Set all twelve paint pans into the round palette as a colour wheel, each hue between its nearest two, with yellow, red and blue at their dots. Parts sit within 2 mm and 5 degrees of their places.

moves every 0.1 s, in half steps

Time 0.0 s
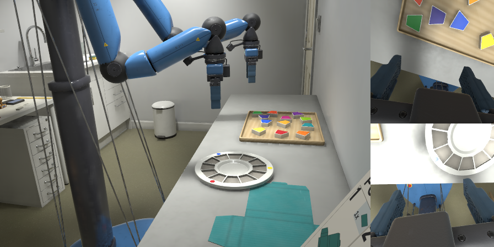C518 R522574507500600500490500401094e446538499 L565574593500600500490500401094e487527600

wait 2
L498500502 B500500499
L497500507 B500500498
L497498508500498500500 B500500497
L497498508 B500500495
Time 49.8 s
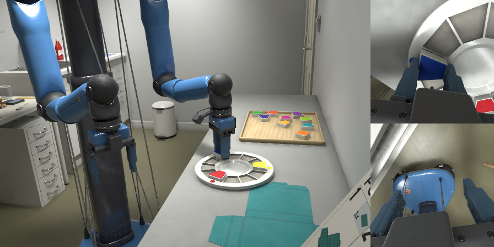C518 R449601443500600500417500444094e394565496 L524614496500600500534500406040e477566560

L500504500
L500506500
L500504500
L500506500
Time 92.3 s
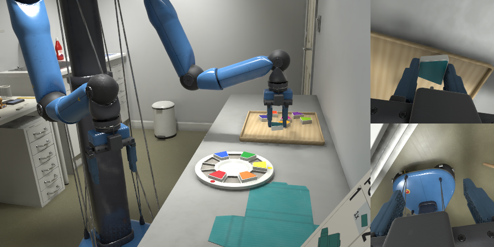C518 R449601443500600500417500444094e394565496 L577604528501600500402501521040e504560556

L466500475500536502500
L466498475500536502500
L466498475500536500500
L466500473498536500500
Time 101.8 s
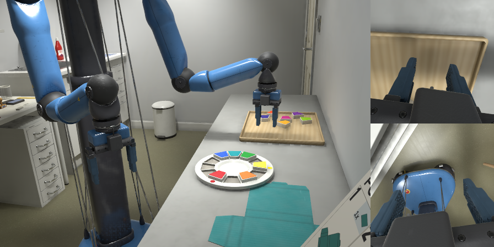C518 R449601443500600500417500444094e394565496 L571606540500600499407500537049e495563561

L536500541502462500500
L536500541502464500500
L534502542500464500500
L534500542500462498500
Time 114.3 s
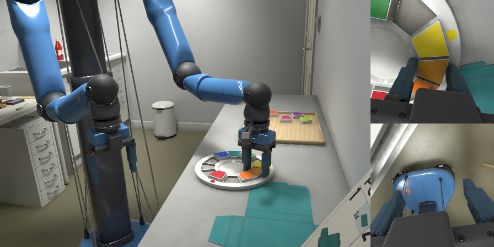C518 R449601443500600500417500444094e394565496 L546616465500600501576501436049e500553529

L500480502
L499470504
L501464504
L503464504
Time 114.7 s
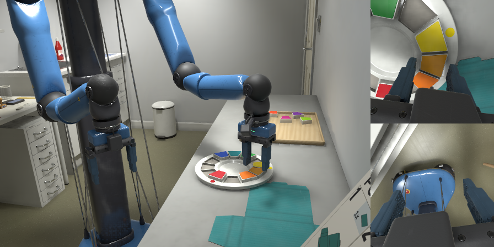C518 R449601443500600500417500444094e394565496 L546610465500600500576500436049e499554530

L505474509
L510486517500498500500
L518496528500494500500
L526500541500494500500
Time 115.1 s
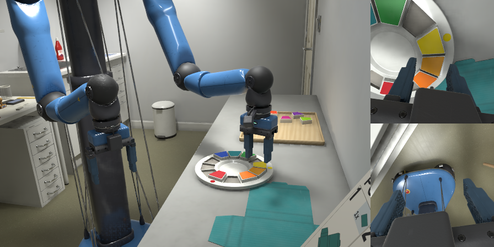C518 R449601443500600500417500444094e394565496 L549606469500600500578500437049e500554532

L534502556500492500500
L540502565500490500500
L544502566500490500500
L546504570502490500500
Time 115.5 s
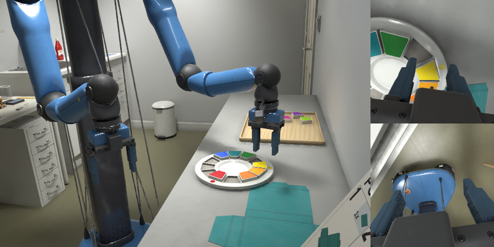C518 R449601443500600500417500444094e394565496 L558607482500600500582500443049e501556538

L549502572502488500500
L547500574500488500500
L545498574500488500500
L547498576500488500500
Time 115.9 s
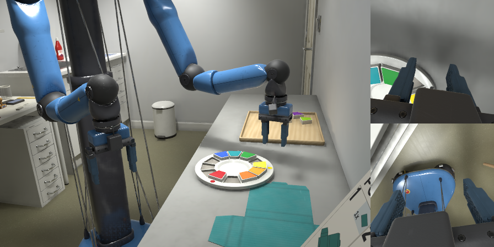C518 R449601443500600500417500444094e394565496 L569607498499600500587500450049e504557544

L549498576502490500500
L551498575502488500500
L551498575500488500500
L551498575500490498500
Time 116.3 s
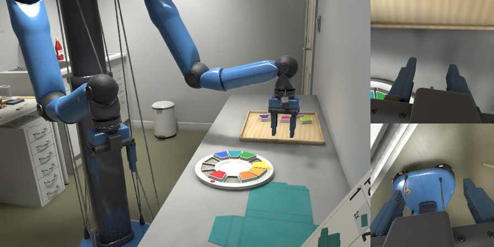C518 R449601443500600500417500444094e394565496 L580606514499600500591501458049e509557549

L549498576502488498500
L547498576502488500500
L545498576500488500500
L547496574500488500500
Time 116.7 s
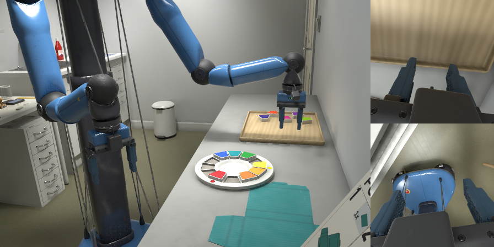C518 R449601443500600500417500444094e394565496 L591606531499600500594501466049e515554554

L547498574500490500500
L547500574502490498500
L547500576502488498500
L550498578500488500500
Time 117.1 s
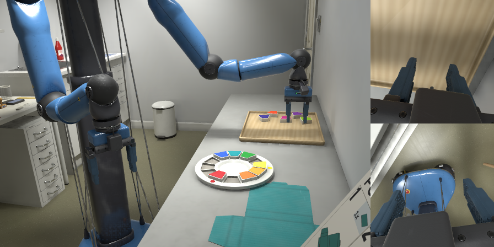C518 R449601443500600500417500444094e394565496 L602606547500600500597500474049e523550559

L549498576500488500500
L547500574500488500500
L544498570502490500500
L542496565502490498500
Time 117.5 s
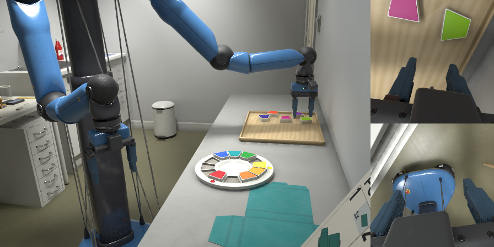C518 R449601443500600500417500444094e394565496 L613606563499600500598501483049e533543566

L537498557500492498500
L531502548500494500500
L523508535500494500500
L516512524
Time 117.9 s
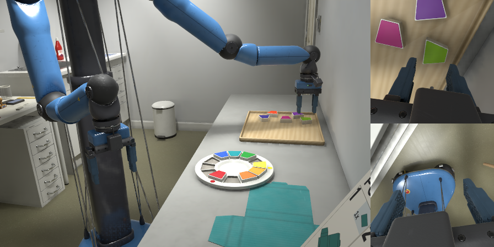C518 R449601443500600500417500444094e394565496 L620607574499600500599501488049e542534570

L508514513
L503512506
L498510502
L500504500
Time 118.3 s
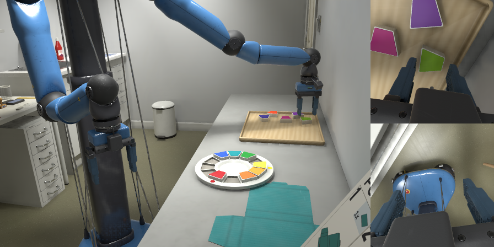C518 R449601443500600500417500444094e394565496 L621610576499600500599501489049e544531571

hold
hold
hold
L498504498500498500500
L498508498
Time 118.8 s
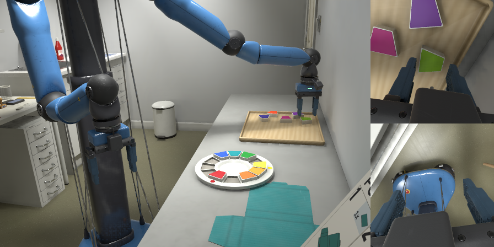C518 R449601443500600500417500444094e394565496 L621611575499600500599501489049e544531571

L498512500
L500514500
L500516500
L500518500
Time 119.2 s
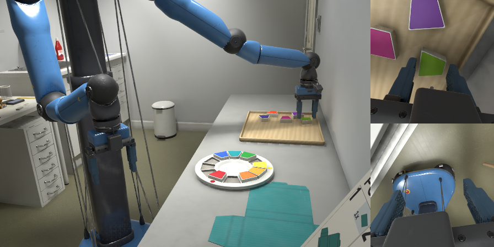C518 R449601443500600500417500444094e394565496 L621614575499600500599501489049e545529571

L500514500
L500508500
L500506500
hold
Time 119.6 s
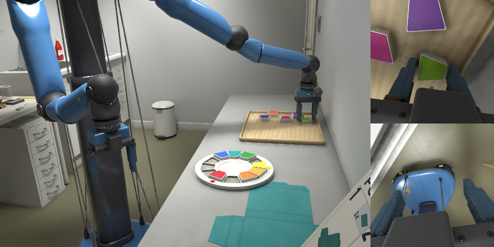C518 R449601443500600500417500444094e394565496 L621616575499600500599501489049e547526571

L500498500
L500498500500500500486
hold
hold
